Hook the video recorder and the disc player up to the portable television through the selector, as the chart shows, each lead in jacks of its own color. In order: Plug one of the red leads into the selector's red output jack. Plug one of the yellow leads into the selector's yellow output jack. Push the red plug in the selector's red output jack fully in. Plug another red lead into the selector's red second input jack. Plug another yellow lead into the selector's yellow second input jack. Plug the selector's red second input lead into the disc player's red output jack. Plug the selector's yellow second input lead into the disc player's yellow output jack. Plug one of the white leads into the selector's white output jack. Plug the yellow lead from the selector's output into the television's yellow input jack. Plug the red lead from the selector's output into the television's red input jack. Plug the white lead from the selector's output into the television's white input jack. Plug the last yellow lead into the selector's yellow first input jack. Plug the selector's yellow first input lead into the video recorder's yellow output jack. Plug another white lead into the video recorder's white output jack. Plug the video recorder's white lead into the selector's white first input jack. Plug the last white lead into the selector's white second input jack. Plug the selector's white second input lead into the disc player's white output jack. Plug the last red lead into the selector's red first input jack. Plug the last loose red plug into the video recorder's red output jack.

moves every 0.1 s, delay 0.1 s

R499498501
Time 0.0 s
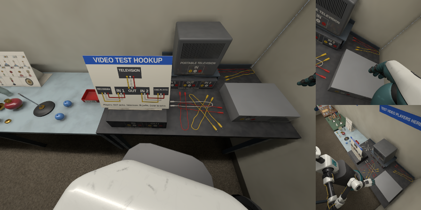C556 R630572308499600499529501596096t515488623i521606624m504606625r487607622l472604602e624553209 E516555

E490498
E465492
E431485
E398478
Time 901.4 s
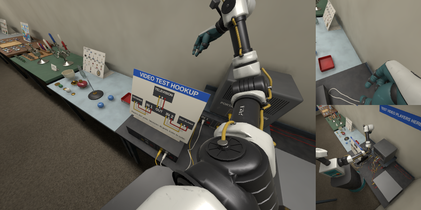C546 R552556401462590480482514597008t515531624i516564626m507543574r490540566l478539559e583560324 E462545

hold
hold
hold
R500506500499501498500
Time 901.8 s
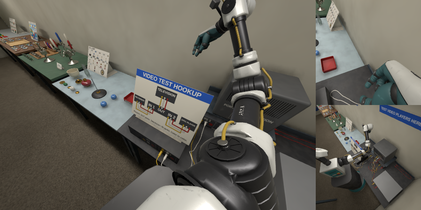C546 R552556401462590480482514597008t515531624i516564626m507543574r490540566l478539559e583560325 E462545

R501515502498501497500
R500524503497501495500
R500528503496502494500
R500533502496502493500
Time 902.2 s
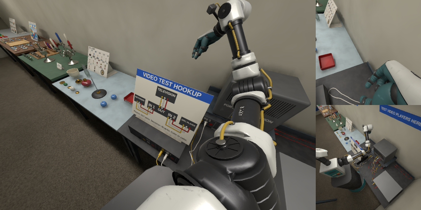C546 R553561402465591478484517597008t515531624i516564626m507543574r490540566l478539559e584561324 E462545

R500536502496502492500
R501537502497502492500
R500536502497502493500
R503536501497502493500
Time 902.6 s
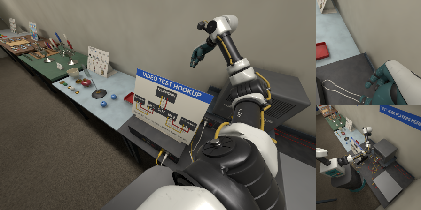C546 R553576404474593474488524596008t515531624i516564626m507543574r490540566l478539559e585564323 E462545

R503536500498501493500
R505536501499501492500
R506535501499501493500
R506536501500501493500
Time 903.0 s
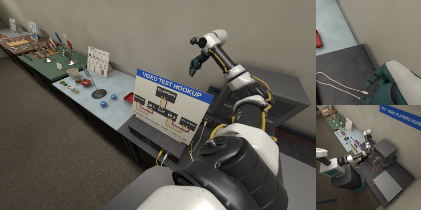C546 R555591405482594471493528596008t515531624i516564626m507543574r490540566l478539559e586566321 E462545

R507535500500501493500
R509534500501501493500
R510533501502501493500
R510534501503500493500
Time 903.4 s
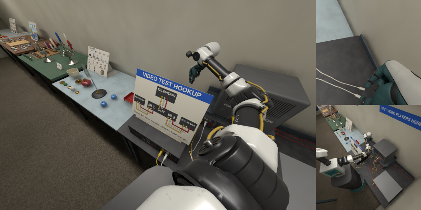C546 R558606406491595471497529596008t515531624i516564626m507543574r490540566l478539559e587570319 E462545

R509534501504500494500
R509535500505499494500
R508535499505499493500
R506535499505498493500
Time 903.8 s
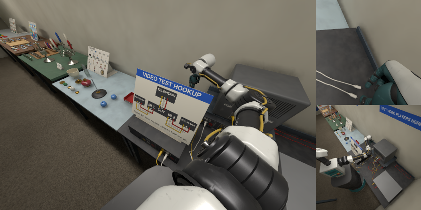C546 R563620407499597475499525597008t515531624i516564626m507543574r490540566l478539559e589573317 E462545

R504537499506497493500
R503538498507495493500
R501538497508495493500
R499537496508494493500
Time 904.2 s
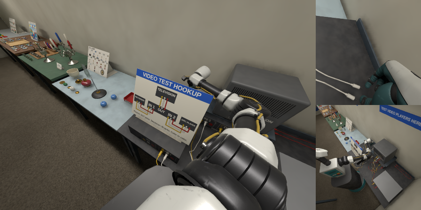C546 R566635407509598483497518598008t515531624i516564626m507543574r490540566l478539559e588581313 E462545

R496537495507494493500
R495534493506494494500
R494528492506495495500
R495519493505496496500
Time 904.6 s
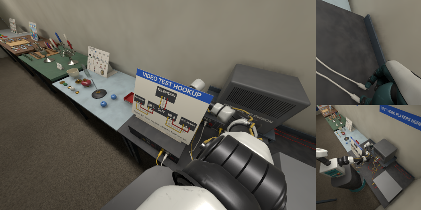C546 R565651406519598493490509599008t515531624i516564626m507543574r490540566l478539559e585594308 E462545

R496513494503497497500
R497506497502498498500
hold
hold
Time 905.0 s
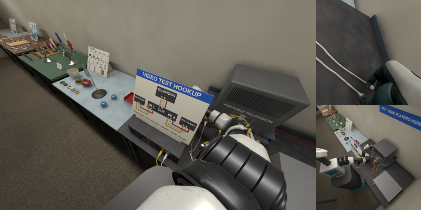C546 R564657405524597499486505599008t515531624i516564626m507543574r490540566l478539559e584599305 E462545

hold
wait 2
R500498500
hold
hold
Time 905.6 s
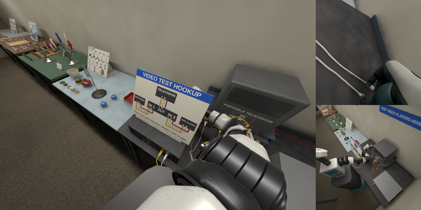C546 R564657405524597499486504599008t515531624i516564626m507543574r490540566l478539559e584599305 E462545

R499498499
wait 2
R499500499
R499503499
R500507498501501500500
R500510498
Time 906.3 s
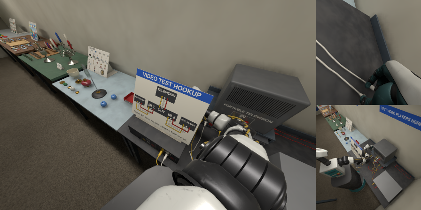C546 R564658405524597499486504599008t515531624i516564626m507543574r490540566l478539559e583600305 E462545

R500512498
R499511499501500500500
R499508499
R499504499
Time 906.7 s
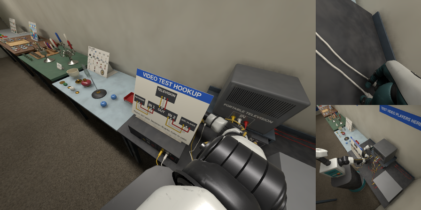C546 R564664405524597500487503599008t515531624i516564626m507543574r490540566l478539559e581604303 E462545

hold
hold
hold
Rt500504500i501494500
hold
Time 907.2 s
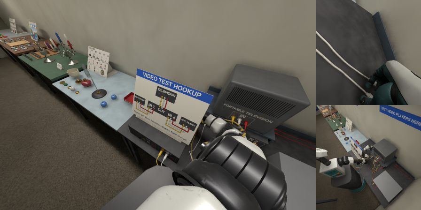C546 R564664405524597501486502599007t515532624i515563626m507543574r490540566l478539559e580605303 E462545

Rt500504500i501493499
R500501498t500503500i501492499
Rt500503501
Rt499503500i500495500
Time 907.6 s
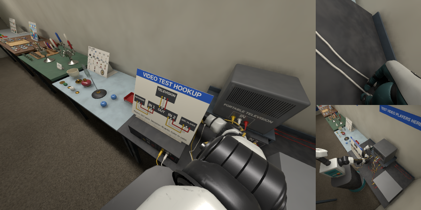C546 R564664405524597501486502599000t515536624i516556626m507543574r490540566l478539559e580605303 E462545

Rt500505500i501494499
Rt500506500i501494499
Ri501494499
Rt500507499i501494498
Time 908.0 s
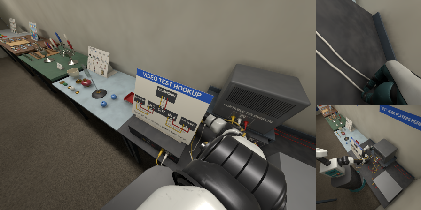C546 R564664405524597501486502599000t515539625i516553626m507543574r490540566l478539559e580605303 E462545

Rt500507499
Rt500505498
Rt501511496i502488496m500500498r500500498l501501499
Rt502518493i503482493m500500497r500500497l501501497
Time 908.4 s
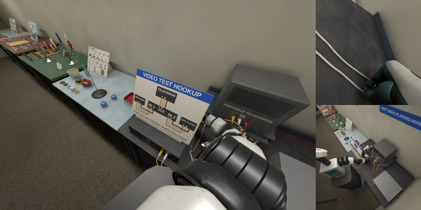C546 R564664405524597501486502599000t515541625i516553626m507543574r490540566l478539559e580605303 E462545

Rt502519492i504480492m500500497r500500497
Rm500500497r500500497l501500498
Rm500500497r500500497l500500498
Rm500500497r500500497l500500498
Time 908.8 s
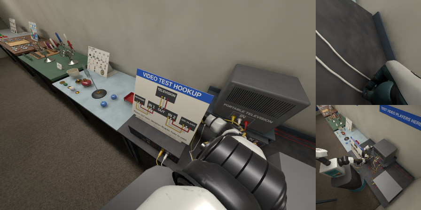C546 R564664405524597501486502599000t514543624i517551625m507543570r490540562l479540556e580605303 E462545

Rm500500497r500500497l500500498
Rm500500497r500501497l500501498
Rm500500497l500501498
Rm500500497r500501498l500501498
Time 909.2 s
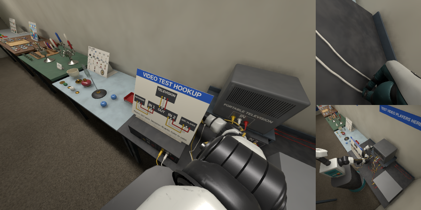C546 R564664405524597501486502599000t514543624i517551625m507543566r490541558l479540553e580605303 E462545

Rm500501498
Rr500501499l500501499
R500498498m500501499l500501499
R500496498r499501499
R499494498i503483493r499501499
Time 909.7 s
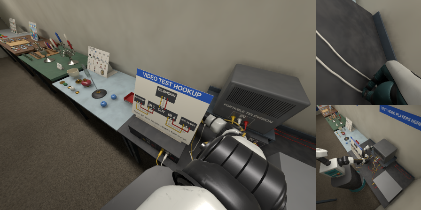C546 R564664405524597501487503599000t514543624i517551625m507544563r490542557l478542551e580605303 E462545

R499492499t502512496i502488496r499501499
R499491499t501509497i501492497r500501500
R500491499t501510497i501491497
Rt501511497i501492497m500500501
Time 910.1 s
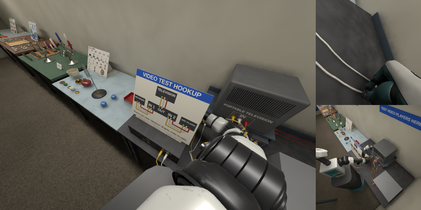C546 R564662404524597501487503599000t514542625i517548625m507545563r490543556l478542551e582603303 E462545

R499497499t502513496i502491496
Rt502515495i502488495m500501500
Rt502510497i501492497m500500501l500500501
Rt503512495i502489495r500500501
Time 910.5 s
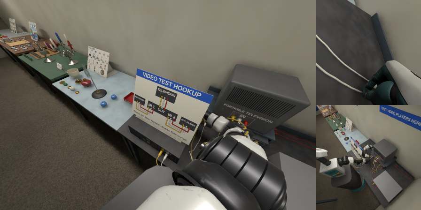C546 R564661404524597500487503599000t513544624i517550625m507545563r490543556l478542551e582602304 E462545

Rt503511496i502489496l501499501
Rt503513495i502487495l501499501
Rt503514494i503485494
Rt502504499i501496499m500500501r500499501
Rt502501500i500499500m500499504r500498504l500499503
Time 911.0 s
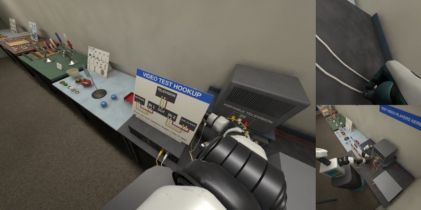C546 R564661404524597500487503599000t513544624i517549625m507545564r490543557l478541552e582602303 E462545

Rt502502500m500499506r500498505l501499504
Rt503508498i501494498m500499505r500499504l501499504
Rt503513495i502488495m500500501r500501500l500500501
Rt503511496i502489496m500500498r500501498l500500498
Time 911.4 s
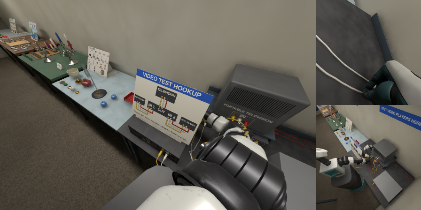C546 R564661404524597500487503599000t513544624i517550625m507543570r490541562l479540557e582602303 E462545

Rt503511496i502489496m500500497
Rt503513495i502487495m500500497r500501498l500501498
Rt503505499i501496499r500500499
Rt503499500i500501500m500500502r500499502l500500502
Rt503500500m500500505r500499504l501499503
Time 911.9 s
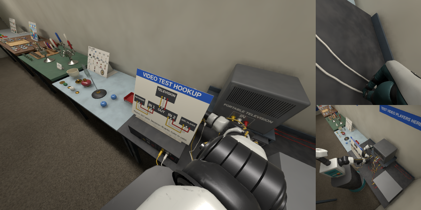C546 R564661404524597500487503599000t513543625i517549625m507544567r490542560l478541554e582602303 E462545

Rm500500505r500499504l501499504
Rm500500504r500500503l500499503
Rr500500502
Rm500500502
Rr500500501l500500501
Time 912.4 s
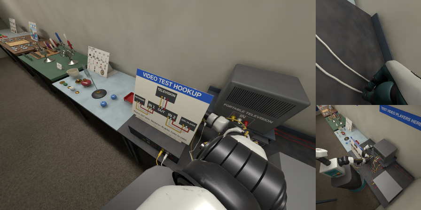C546 R564661404524597500487503599000t513541625i517549625m507543574r490541565l479539559e582602303 E462545

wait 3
R501491501498500501500
R502484504497501502500
R502474506495501503500
R501470505493501504500
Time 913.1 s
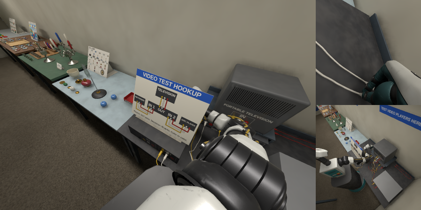C546 R564658406522598498487505599000t513541625i517549625m507543574r490541566l479539560e583600305 E462545

R502463505492500505500
R502460503491500505500
R500458500491499505500
R498460497491498505500
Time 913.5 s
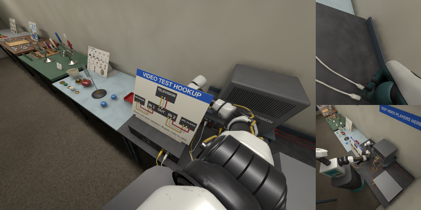C546 R565644407515598486487516598000t513541625i517549625m507543574r490541566l479539560e586590311 E462545

R496460496491497505500
R495459495492496505500
R493459495493495505500
R492460494494494505500
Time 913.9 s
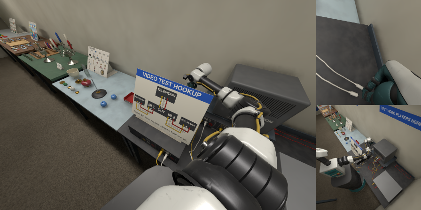C546 R563629405510597476481525595000t513541625i517549625m507543574r490541566l479539560e588579315 E462545

R492462494495493505500
R492462494496493505500
R493461495497492505500
R492462495498492506500
